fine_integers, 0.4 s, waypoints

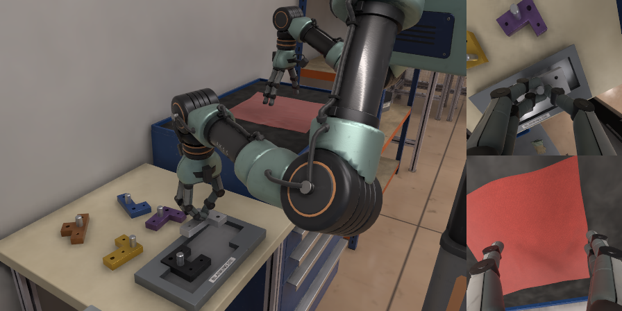R 544 -236 1034, 0 0 -100, 0 100 0, 126, tips 0 -75 146, 12 74 147, -12 74 147. L 344 312 945, 8 -11 -99, -32 -94 8, 0, tips 0 7 144, 12 -13 147, -12 -2 144. Base. Camera -180 801 1416, 60 -67 -43, -74 -67 2
54395,-23612,103382,-14,-31399,39,12610,0,-7489,14559,1152,7362,14674,-1151,7362,14674,34414,31158,94495,29992,-4865,1453,0,0,654,14437,1152,-1322,14671,-1152,-216,14440,0,0,0

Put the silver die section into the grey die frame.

54450,-23729,103319,-12,-31393,14,12610,0,-7487,14560,1151,7360,14675,-1152,7360,14675,34406,31055,93112,29997,-4843,1480,6,0,-652,13720,1152,515,13832,-1152,-34,14346,1,-8,3
